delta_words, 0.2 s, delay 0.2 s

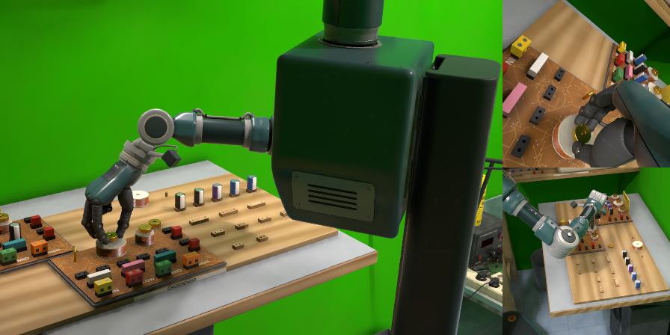R -240 646 1292, 0 100 0, -83 1 -55, 18, tips 14 29 124, 25 61 126, 6 62 125, -10 41 58, -21 41 52. Base. Camera 705, 2 36 93, 100 -4 0

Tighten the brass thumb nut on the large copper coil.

R near 1 cw 49 close 15t504519494i497490496m500492497r499501498l500501498 B500500500
